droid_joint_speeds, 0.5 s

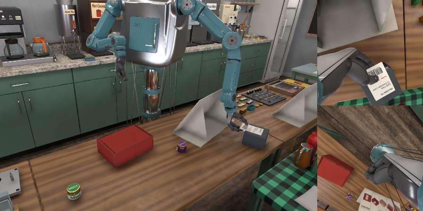R joints 19 31 -65 128 -155 83 13, 281 -18 289, 43 75 -50, -24 -44 -86, 0, tips 14 47 122, 21 50 125, 5 48 124. L joints 5 61 -66 59 56 -42 -62, 80 641 79, -29 81 -51, 5 54 84, 29, tips 15 -23 124, 21 -67 125, 5 -67 125. Torso joints 561. Base. Camera 1251 702 706, -80 -41 -44, -47 88 4

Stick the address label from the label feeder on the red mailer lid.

[0.00, 0.00, 0.00, 0.00, 0.00, 0.00, 0.00, 1.00, 0.000, 0.000, 0.000, 0.000, 0.000, 0.000, 0.000, 0.000, 0.000, 0.00, 0.00, 0.00, 0.00, 0.00, 0.00, 0.00, 0.87, 0.000, -0.013, 0.000, 0.000, 0.018, 0.000, 0.000, 0.016, 0.000, 0.000, 0.000, 0.000, 0.000]
